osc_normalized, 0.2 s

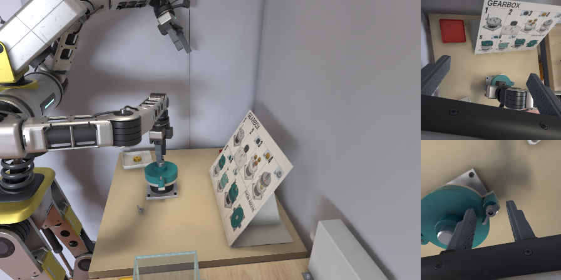R 424 112 106, 0 0 -100, 25 97 0, 44. L 519 241 474, 45 -36 -81, -32 -92 24, 110. Base. Camera 455 -898 655, 13 89 -43, 99 -14 3

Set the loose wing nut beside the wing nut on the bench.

[-0.003, -0.003, -0.001, 0.000, 0.000, 0.000, 0.20, 0.000, 0.000, 0.000, 0.000, 0.000, 0.000, -1.00, 0.000, 0.000, 0.000]
